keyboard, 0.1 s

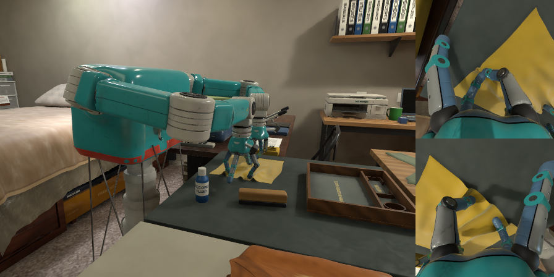R 107 303 787, 0 100 0, -89 0 45, 47, tips 0 -30 123, 95 0 110, 0 30 122, -94 0 111. L 193 302 974, 0 100 0, 90 0 -44, 0, tips 0 2 121, 76 0 122, 0 -7 120, -77 0 122. Base. Camera 1095, 0 23 97, 100 0 0

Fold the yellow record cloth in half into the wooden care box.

R> x24 thumb 0 5 -2 index -3 0 2 middle 0 -6 -3 ring 3 0 2
